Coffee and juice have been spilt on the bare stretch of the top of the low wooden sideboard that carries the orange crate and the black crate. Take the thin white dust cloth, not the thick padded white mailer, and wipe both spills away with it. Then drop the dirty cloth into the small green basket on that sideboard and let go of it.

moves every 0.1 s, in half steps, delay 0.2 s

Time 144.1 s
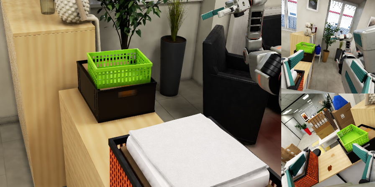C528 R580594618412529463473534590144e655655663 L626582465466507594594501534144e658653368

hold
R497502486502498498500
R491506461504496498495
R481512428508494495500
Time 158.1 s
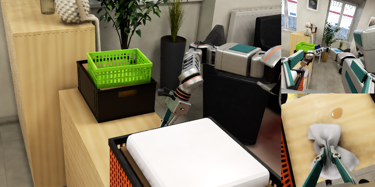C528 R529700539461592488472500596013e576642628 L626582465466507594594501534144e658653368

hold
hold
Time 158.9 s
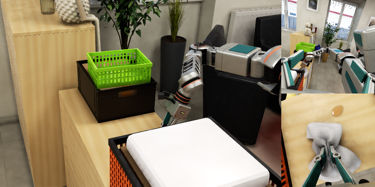C528 R530702539461591488472501596013e576643628 L626582465466507594594501534144e658653368

R523506516502504498500
R532506533502508496500
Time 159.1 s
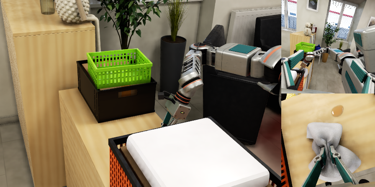C528 R530702539461591488472500596013e576643629 L626582465466507594594501534144e658653368

R523504546500510496500
R486504551500514498500
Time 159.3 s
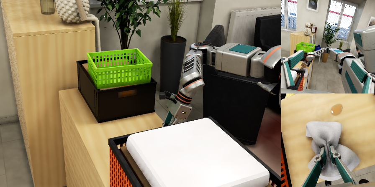C528 R532702541461592489473500596013e578643630 L626582465466507594594501534144e658653368

R451504538500514500500
R427506504502508502500
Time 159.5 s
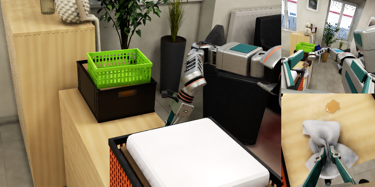C528 R533702546461592490476501597013e580642633 L626582465466507594594501534144e658653368

R430504465502498502500
R453504430500490504500
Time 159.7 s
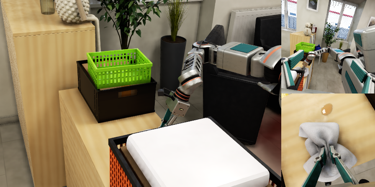C528 R527703548461592491479501598013e580643633 L626582465466507594594501534144e658653368

R486504417500484502500
R526504418500482502500
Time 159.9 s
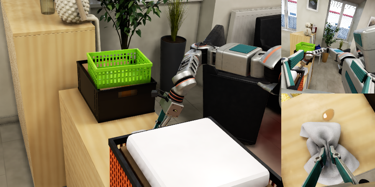C528 R522703542461592490476500597013e576644628 L626582465466507594594501534144e658653368

R559504436500484500500
R581504468500488498500
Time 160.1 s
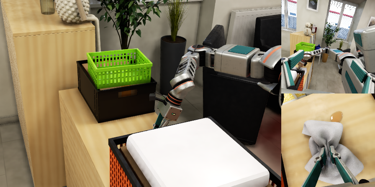C528 R523704535461592488471500596013e573645623 L626582465466507594594501534144e658653368

R584504508500494496500
R569504545500504496500
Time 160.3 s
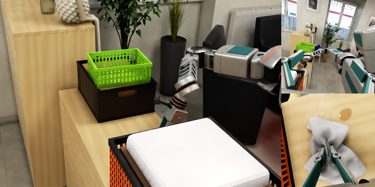C528 R529704531461591487467500595013e572645622 L626582465466507594594501534144e658653368

R533504565500510496500
R483504561500514498500
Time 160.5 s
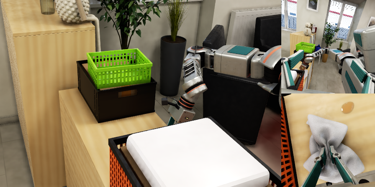C528 R536704534462592487467500595013e574645625 L626582465466507594594501534144e658653368

R441504544500514500500
R412506523
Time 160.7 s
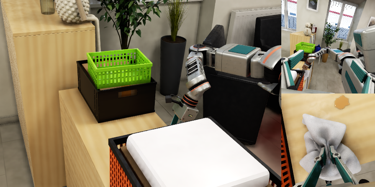C528 R537704540462592488471501596013e577644630 L626582465466507594594501534144e658653368

R401506508500508504500
R399508506500506506500
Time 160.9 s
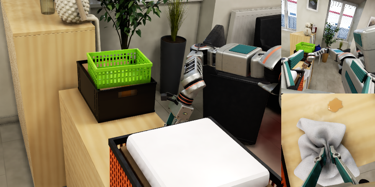C528 R529705542462592489474501597013e578644630 L626582465466507594594501534144e658653368

R399508508500508506500
R399508510500508506500
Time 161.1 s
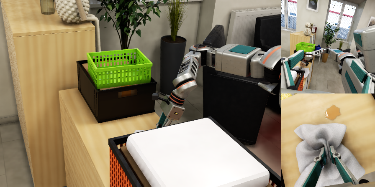C528 R520705543461592490476500597013e576645628 L626582465466507594594501534144e658653368

R399504510500508506500
R399502510500508506500
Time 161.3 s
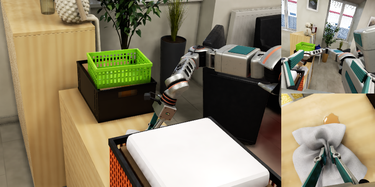C528 R511706543460591491478500597013e574646625 L626582465466507594594501534144e658653368

R399502510500508506500
R399502510500508506500
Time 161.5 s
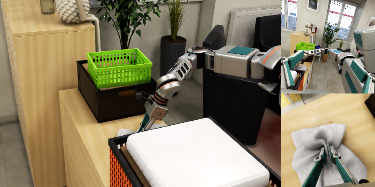C528 R503706544459591491479500598013e573647622 L626582465466507594594501534144e658653368

R399504506500508506500
R400502502500506506500
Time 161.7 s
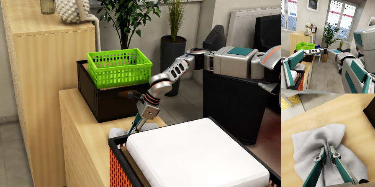C528 R494706545457590492481500598013e571647619 L626582465466507594594501534144e658653368

R411502487500502506500
R441500459500496506500
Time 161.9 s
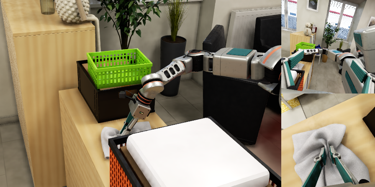C528 R485706545456590492483500598013e568648614 L626582465466507594594501534144e658653368

R483502437500492504500
R531502434500490502500
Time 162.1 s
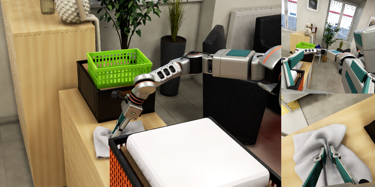C528 R478706543455589492482500598013e566648609 L626582465466507594594501534144e658653368

R566504453500492500500
R585504488500496498500
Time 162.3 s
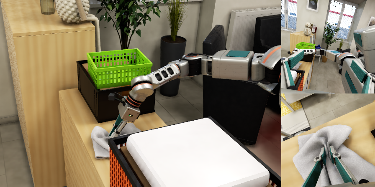C528 R479706537455589490479500598013e565649606 L626582465466507594594501534144e658653368

R582506524500502496500
R566508557500508494500
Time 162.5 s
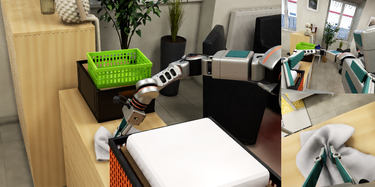C528 R486706535455588490477499597013e566649609 L626582465466507594594501534144e658653368

R536510579500514494500
R499508588500516496500
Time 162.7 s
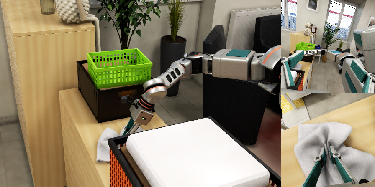C528 R493707539455589490478500598013e569649615 L626582465466507594594501534144e658653368

R464508581500516498500
R433508559500514500500
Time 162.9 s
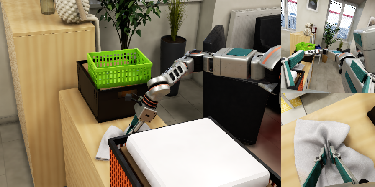C528 R494707546456589492482500598013e572648620 L626582465466507594594501534144e658653368

R416506528500510502500
R411506489500502504500
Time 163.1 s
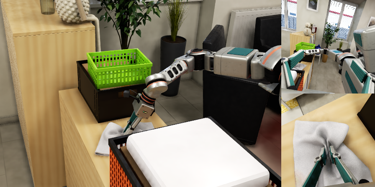C528 R490707552456589493486501599013e572648621 L627582465466507594594501534144e658653368

R425504458502496506500
R461504433500492504500
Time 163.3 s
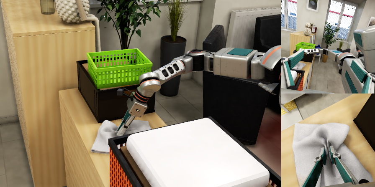C528 R482707553455589494487501599013e570649617 L626582465466507594594501534144e658653368

R503504430500490502500
R548504450500492500500
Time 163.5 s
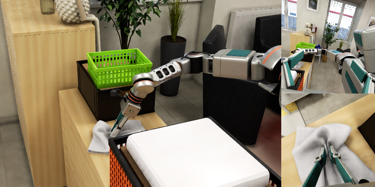C528 R477707548455589493485500599013e567649611 L626582465466507594594501534144e658653368

R572506477500496498500
R576508504500500496500
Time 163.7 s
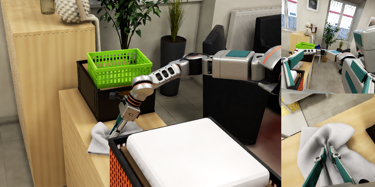C528 R480707542454588491482500598013e567649610 L626582465466507594594501534144e658653368

R559510513
R535510511
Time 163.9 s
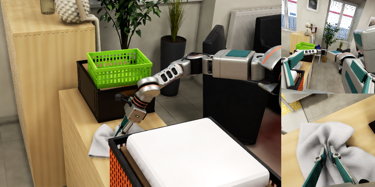C528 R487707542454588491481500598013e568649614 L626582465466507594594501534144e658653368

hold
hold
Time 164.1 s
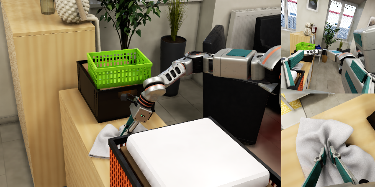C528 R491707543454589491481500598013e570649617 L626582465466507594594501534144e658653368

hold
hold
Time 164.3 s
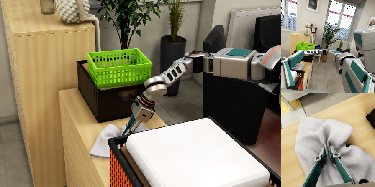C528 R491708543455589491481500598013e570649617 L626582465466507594594501534144e658653368

hold
hold
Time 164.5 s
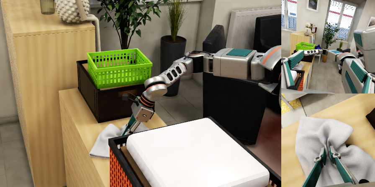C528 R491708543455589491481500598013e570649617 L626582465466507594594501534144e658653368

R500490502
R500470504
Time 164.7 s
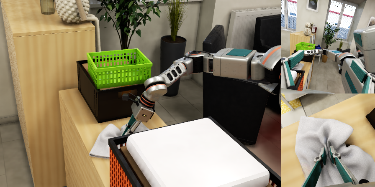C528 R491708543455589491481500598013e570649617 L626582465466507594594501534144e658653368

R497440508500504498500
R495414510
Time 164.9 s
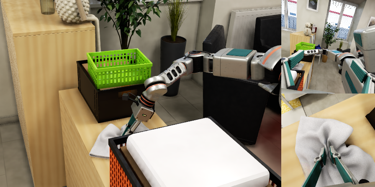C528 R491706544456589491481500598013e570648617 L626582465466507594594501534144e658653368

R497394510500506500500
R497384510
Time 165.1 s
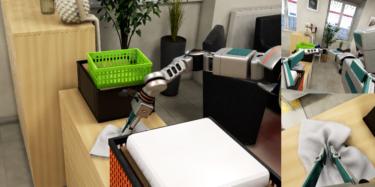C528 R491699544456589492482500598013e570645618 L626582465466507594594501534144e658653368

R495378512502506500500
R493376514502506500500
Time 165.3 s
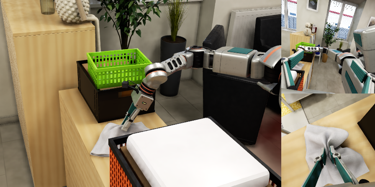C528 R491689545455589492483501599013e569641618 L626582465466507594594501534144e658653368

R493374512502506500500
R495370512500506500500
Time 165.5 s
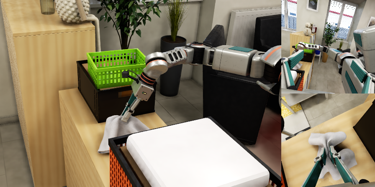C528 R490678547455589493485500599013e569636617 L626582465466507594594501534144e658653368

R495370514500508500500
R497370516500508500500
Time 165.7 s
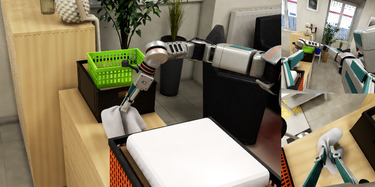C528 R490666548455589494486500599013e568631616 L626582465466507594594501534144e658653368

R495374518502508500500
R494374520502508502500
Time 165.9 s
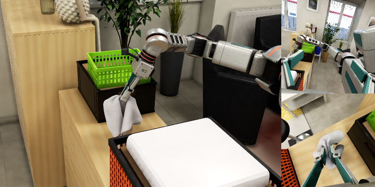C528 R490655549455589494488500599013e568625615 L626582465466507594594501534144e658653368

R494374528502508502500
R495374538500510502500
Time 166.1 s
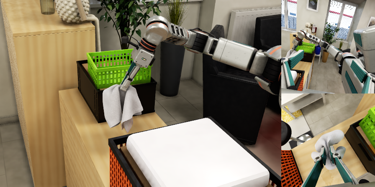C528 R489643551455589495489500599013e568619613 L626582465466507594594501534144e658653368

R494380554500512500500
R491390567500516502500
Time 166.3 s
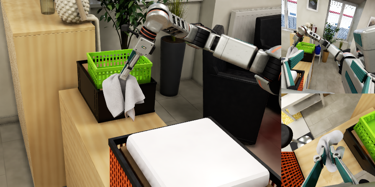C528 R488632554454589496491500600013e569613611 L626582465466507594594501534144e658653368

R487408585502518502500e526438504
R487426597502520502500e527450512
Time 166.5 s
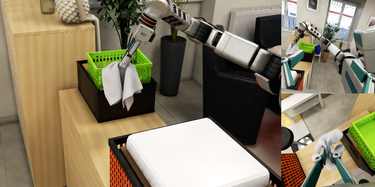C528 R488622559454589497495500600013e570607611 L626582465466507594594501534144e658653368

R483444611502520502500e527460518
R483456617502522502500
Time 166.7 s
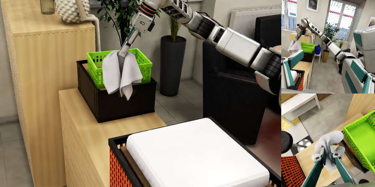C528 R487615567454589500500500600013e573602611 L626582465466507594594501534144e658653368

R483468623502522502500
R483476623502522504500e522482526
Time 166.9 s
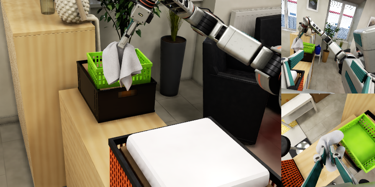C528 R485611578453588503506500600013e575599613 L626582465466507594594501534144e658653368

R482482627502520504500
R480488625502520504500
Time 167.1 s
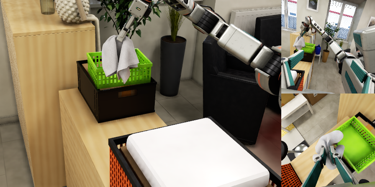C528 R483608589453588506512500599013e577598616 L626582465466507594594501534144e658653368

R481496617500518502500
R482504603502516502500
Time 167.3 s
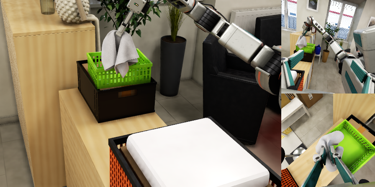C528 R482607600453588508517500598013e578597618 L626582465466507594594501534144e658653368

R487506587502514502500
R490506573502512502500
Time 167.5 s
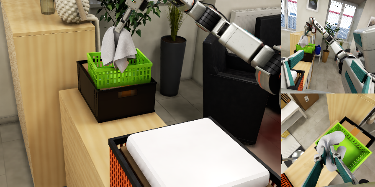C528 R480607610453588510522500598013e579597619 L626582465466507594594501534144e658653368

R494506558
R493506544502508500500
